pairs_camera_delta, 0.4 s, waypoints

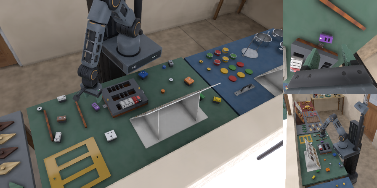R -261 15 1024, -6 62 78, -92 -34 20, 64. Base. Camera 919, 6 -62 -78

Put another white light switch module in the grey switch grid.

position x=-115 y=-16 z=+3 rotation rx=+1.8 ry=-18.2 rz=-22.2 | base forward=+0 left=+0 turn_left=+0.0
